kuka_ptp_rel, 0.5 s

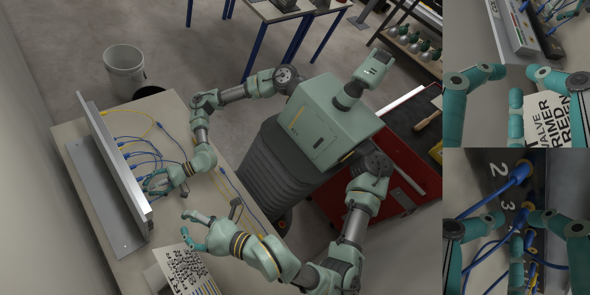R joints 45 33 -70 106 13 -91 144, 635 -184 75, 92 -15 -36, 20 -62 76, 30, tips 0 -23 146, 20 12 147, -20 11 147. L joints 76 32 -49 88 114 -80 61, 629 55 331, 34 -76 -55, -88 -6 -47, 26, tips 0 21 146, 19 -10 146, -18 -11 147. Torso joints 361. Base. Camera 786 192 1018, -44 -35 -83, -81 55 20

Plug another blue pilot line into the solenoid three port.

R: GRIP(14.6)
R: SET_thumb({thumb_x 0.0, thumb_y 8.5, thumb_z 0.0})
R: SET_index({index_x -7.6, index_y -4.9, index_z -0.1})
R: SET_middle({middle_x 7.2, middle_y -5.2, middle_z -0.4})
L: GRIP(27.1)
